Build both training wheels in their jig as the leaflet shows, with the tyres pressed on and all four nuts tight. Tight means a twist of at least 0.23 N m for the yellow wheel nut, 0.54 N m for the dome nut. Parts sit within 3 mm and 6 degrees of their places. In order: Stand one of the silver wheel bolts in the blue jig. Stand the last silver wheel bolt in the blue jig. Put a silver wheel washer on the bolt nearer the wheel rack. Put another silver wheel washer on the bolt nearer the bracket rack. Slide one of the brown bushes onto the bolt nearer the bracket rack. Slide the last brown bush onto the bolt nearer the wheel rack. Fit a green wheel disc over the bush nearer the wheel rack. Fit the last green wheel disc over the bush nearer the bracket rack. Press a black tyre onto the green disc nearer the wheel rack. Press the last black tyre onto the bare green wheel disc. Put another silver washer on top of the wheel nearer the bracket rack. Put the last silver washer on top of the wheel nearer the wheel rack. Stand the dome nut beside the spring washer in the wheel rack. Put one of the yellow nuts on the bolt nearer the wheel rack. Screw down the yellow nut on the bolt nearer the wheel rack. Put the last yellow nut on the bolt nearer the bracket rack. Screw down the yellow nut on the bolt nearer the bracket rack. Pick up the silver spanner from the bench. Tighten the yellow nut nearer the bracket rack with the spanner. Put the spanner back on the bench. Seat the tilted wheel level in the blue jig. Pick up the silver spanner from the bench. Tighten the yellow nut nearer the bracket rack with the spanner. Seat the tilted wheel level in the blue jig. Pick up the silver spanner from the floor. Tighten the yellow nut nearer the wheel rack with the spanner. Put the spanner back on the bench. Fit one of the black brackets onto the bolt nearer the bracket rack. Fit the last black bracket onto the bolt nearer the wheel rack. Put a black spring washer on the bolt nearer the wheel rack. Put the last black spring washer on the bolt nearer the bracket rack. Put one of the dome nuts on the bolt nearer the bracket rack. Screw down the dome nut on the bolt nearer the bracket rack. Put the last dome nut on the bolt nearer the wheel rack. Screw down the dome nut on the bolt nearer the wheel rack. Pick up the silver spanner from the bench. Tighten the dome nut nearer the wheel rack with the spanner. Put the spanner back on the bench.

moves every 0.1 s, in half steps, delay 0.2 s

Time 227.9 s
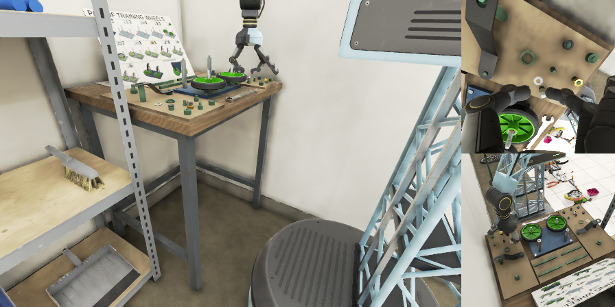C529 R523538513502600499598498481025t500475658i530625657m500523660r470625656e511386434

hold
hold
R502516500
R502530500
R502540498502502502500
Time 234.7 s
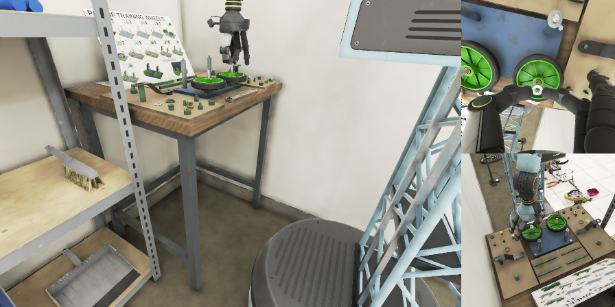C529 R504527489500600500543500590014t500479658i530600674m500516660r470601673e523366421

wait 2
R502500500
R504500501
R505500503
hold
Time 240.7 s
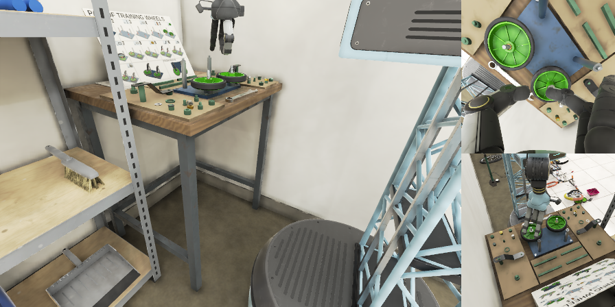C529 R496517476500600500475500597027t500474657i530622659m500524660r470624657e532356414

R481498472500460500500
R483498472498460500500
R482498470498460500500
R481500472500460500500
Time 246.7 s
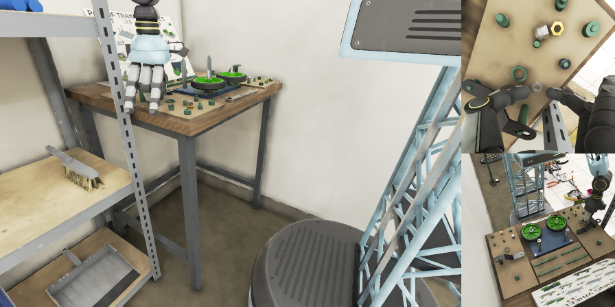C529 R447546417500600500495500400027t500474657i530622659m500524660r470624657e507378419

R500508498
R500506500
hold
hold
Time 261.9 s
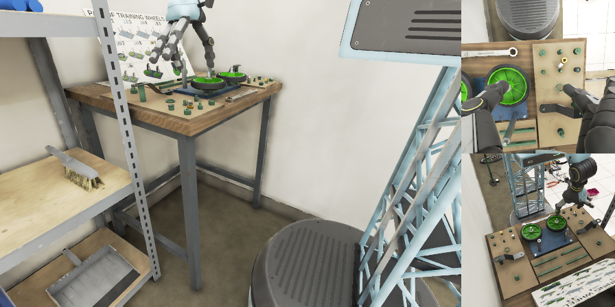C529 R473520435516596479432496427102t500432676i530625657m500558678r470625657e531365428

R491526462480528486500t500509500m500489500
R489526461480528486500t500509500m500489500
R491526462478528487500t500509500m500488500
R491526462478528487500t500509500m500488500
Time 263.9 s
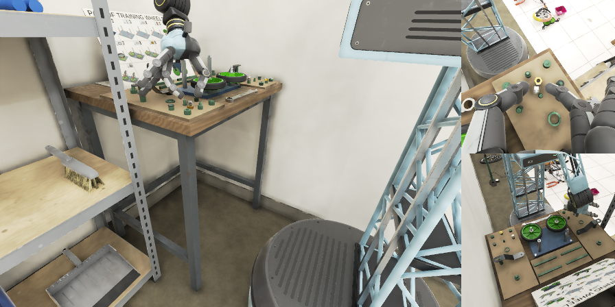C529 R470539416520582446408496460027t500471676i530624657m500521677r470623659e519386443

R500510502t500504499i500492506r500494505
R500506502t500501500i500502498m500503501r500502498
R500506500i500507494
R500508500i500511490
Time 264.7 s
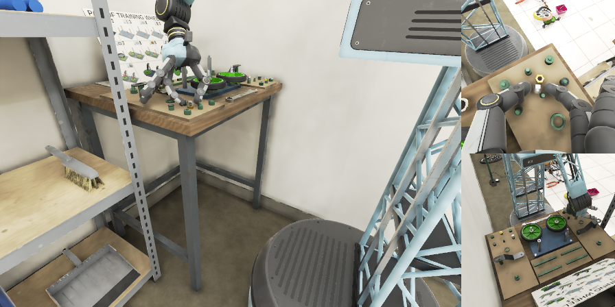C529 R470543417520582446408496460026t500474675i530623659m500524678r470624657e518389444

hold
hold
R500504500t500499501
R500502500
hold
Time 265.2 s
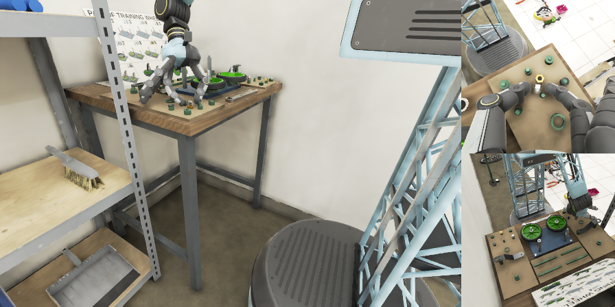C529 R470543417520582446408497460026t500474676i530624657m500524678r470625657e518389444

Rt500498501
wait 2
Rt500503500m500496500
Rt500505500m500495500
Rm500495500
Rt500505500m500495500
Rt500505500m500495500
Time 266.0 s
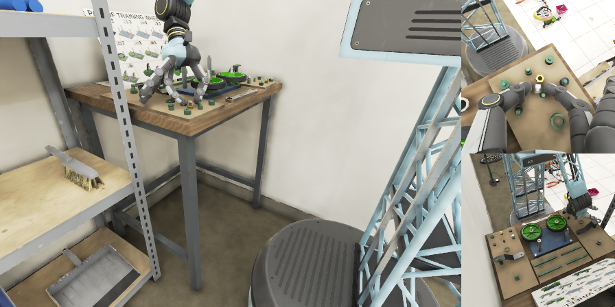C529 R470543417520582446408497460020t500476676i530624657m500520678r470625657e518389444

Rt500505500m500495500
Rt500506500m500495500
Rt500506500m500495500
Rt500502499m500498499
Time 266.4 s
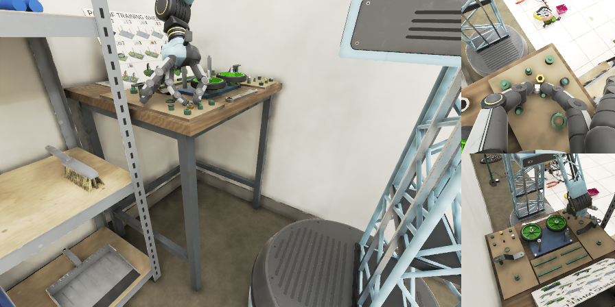C529 R470543417520582446408497460012t500479676i530624657m500515678r470625657e518389444

Rt500504498i500497502m500493497r500497503
R498504498t500505497i500493506m500492496r500493506
Rt500506498i500493506m500492497
Ri500492506r500493506
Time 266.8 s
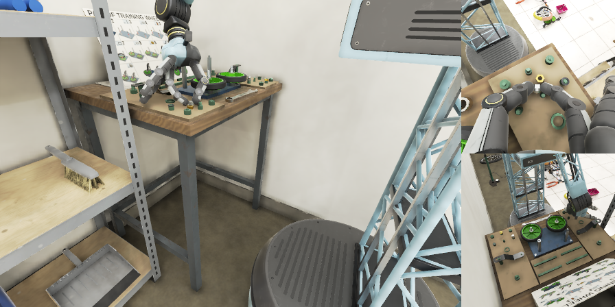C529 R470543417520582446408497460010t500480676i530622659m500513678r470622659e518389444

Ri500492506r500492506
Ri500492506
Ri500492505r500496503
Rr500497502
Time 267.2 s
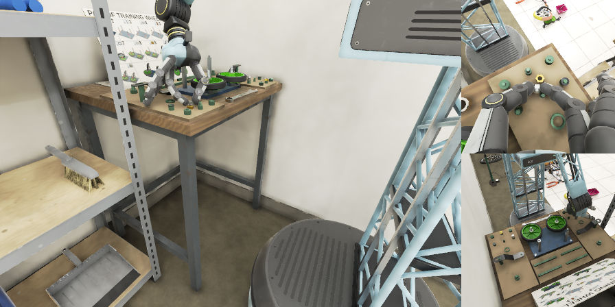C529 R470543417520582446408496460009t500480676i530612667m500513678r470613667e518389444

hold
R500496500i500496502
R500490500r500498501
R500484498r500497502
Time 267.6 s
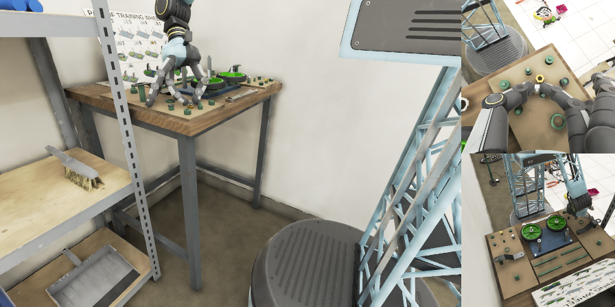C529 R470543417520582446408496460008t500481676i530606671m500513678r470610668e518388444

R498482498i500498501m500496499r500497502
R498480500i500501500m500499500r500498501
R500480500t500501500i500504498r500501499
Rt500501500m500499500
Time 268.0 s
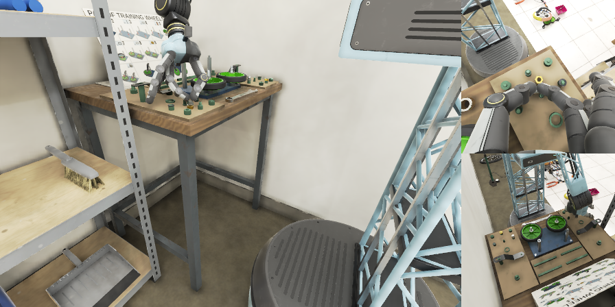C529 R470539417520582446408496460000t500485675i530603672m500508676r470607670e519386443

Rt500500501i500520486m500501502r500518486
R500500500t500502501m500499502
Rt500503501
Rt500504500m500498500r500505496
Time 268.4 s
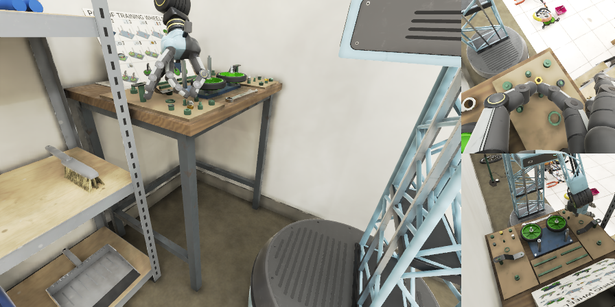C529 R470538417520582446408496460000t500485675i530620661m500509678r470619661e520385443

R500496498505502503500t500497500i500503497m500506499
R501492494515506507500m500507499
R504486491522508511500t500498500i500503497m500503500
R504484491526508511500t500497500m500504500
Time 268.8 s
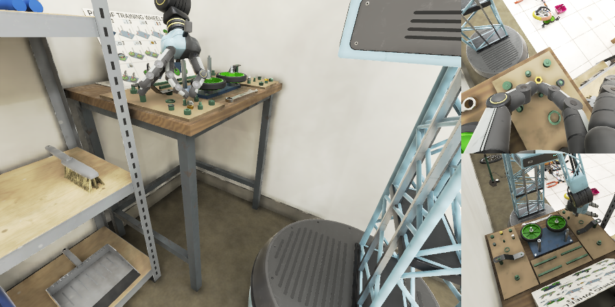C529 R470537416517584449408496462003t500485676i530622659m500512678r470625657e521382441

R502486492526508511500t500497500i500504496m500503500
R502486490526508511500t500494500m500507500
R502488492520506510500t500491500m500509500
R501492496t500493500
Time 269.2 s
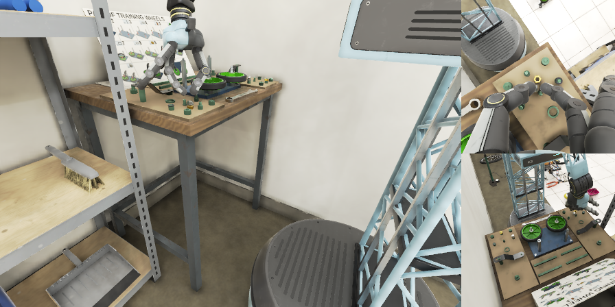C529 R470535415507593464406495467011t500482676i530622659m500516678r470625657e524371430

hold
hold
hold
Rt500499500
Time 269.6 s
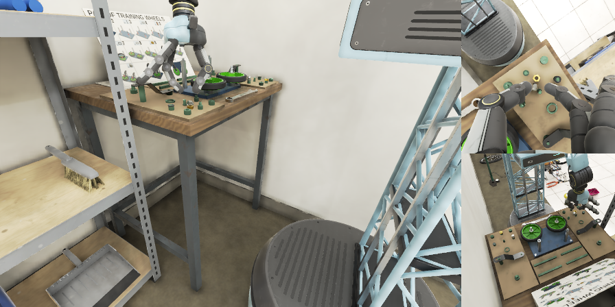C529 R470534414505595468406494467024t500475676i530622659m500523678r470625657e525368427

Rt500490504m500510504
Rt500471507m500531506
Rt500447504m500550504
Rt500442498m500552498
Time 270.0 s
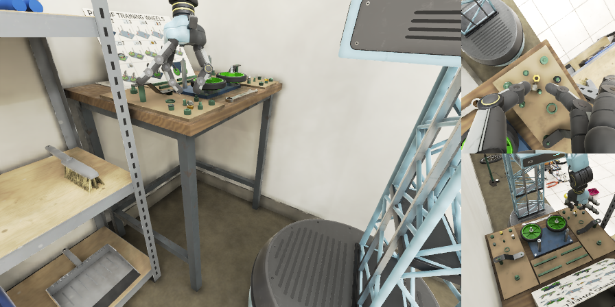C529 R470534414505595468406494467043t500467679i530622659m500533682r470625657e525368427

Rt500456494m500539494
Rm500522494
Rt500489495
hold
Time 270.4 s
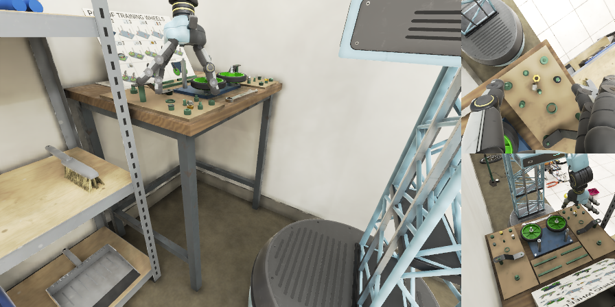C529 R470534414505595468406494467151t500412678i530622659m500586679r470625657e525368427

Rt500499499i500503497m500499500
Rt500503499m500495500
Rt500507500m500491500
Rt500510500i500503497m500490500
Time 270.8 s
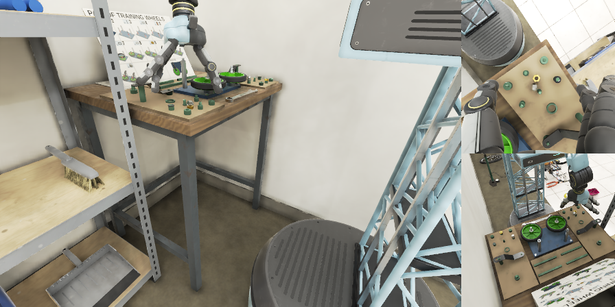C529 R470534414505595468406494467152t500410676i530622660m500587678r470625657e525368427

Rt500511500m500489500
Rt500509500m500489500
Rt500507499m500489499
Rt500506499m500489499
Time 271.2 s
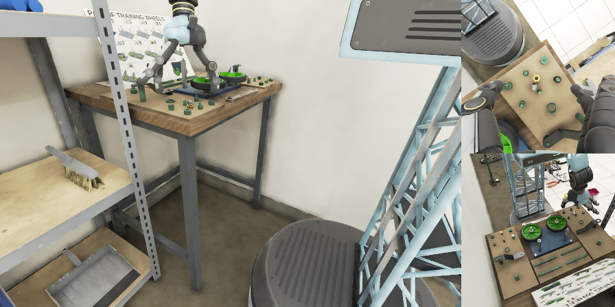C529 R470534414505595468406494467129t500422677i530621661m500574678r470625657e525368427

Rt500506499m500489500
Rt500507500m500489501
Rt500508500m500489501
Rt500509500m500488500
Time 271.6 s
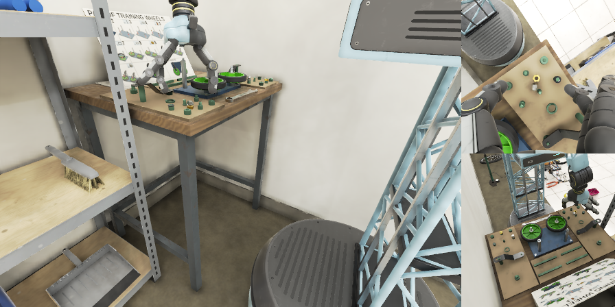C529 R470534414505595468406494467109t500429676i530621661m500561678r470625657e525368427

Rt500510500m500489499
Rt500509500m500489494
Rt500509500m500489489
Rt500509500m500489485
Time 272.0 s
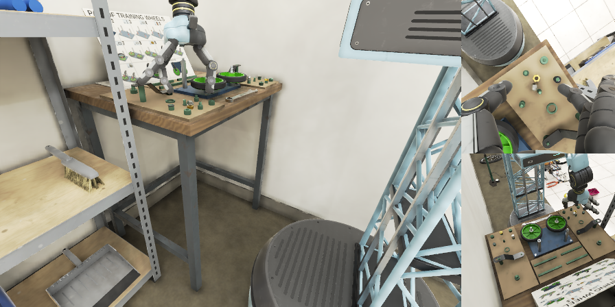C529 R470534414505595468406494467085t500438676i530621661m500547677r470625657e525368427

Rt500510500m500490487
Rt500510498m500490492
Rt500510494m500490497
Rt500511489m500494499
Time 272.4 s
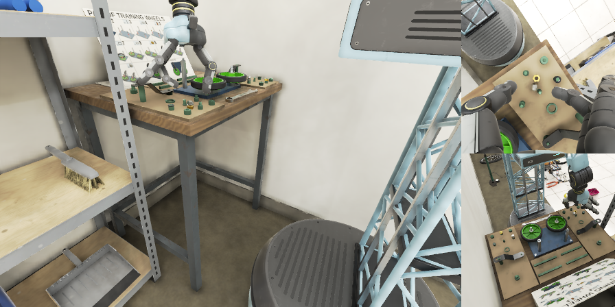C529 R470534414505595468406494467061t500448676i530621661m500533661r470625657e525368427

Rt500511485m500495500
Rt500510487m500496500
Rt500510492
Rt500508497
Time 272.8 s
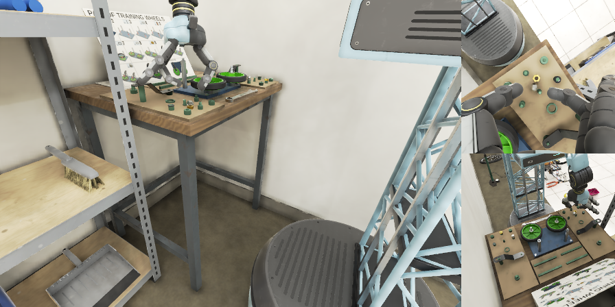C529 R470534414505595468406494467039t500463661i530621661m500526660r470625657e525368427

Rt500507499
Rt500505500
Rm500499499
Rt500503499i500502498m500496498r500497503
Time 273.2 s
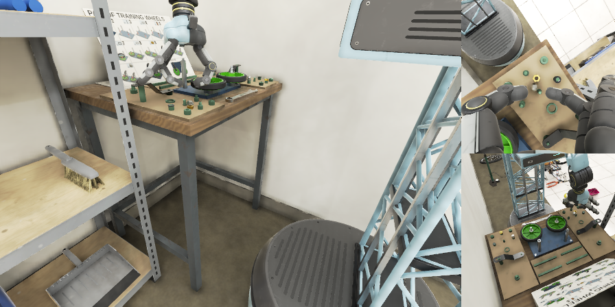C529 R470534414505595468406494467029t500471658i530621661m500524660r470625657e525368427

Rt500502500i500504496m500500501r500500499
Rt500501500i500504496m500499500r500499500
Rt500501501i500503497m500502501r500501499
Ri500503497r500505496
R500506500t500501500i500503497r500505496
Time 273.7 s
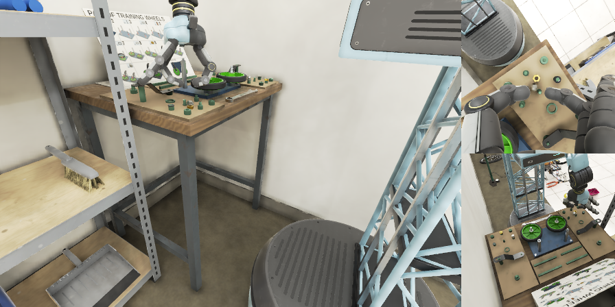C529 R470534414505595468406494467025t500473658i530620661m500522660r470620661e525368427

R500516500i500503497
R500524500i500503497
R500526500i500503497
R500526500502500500500
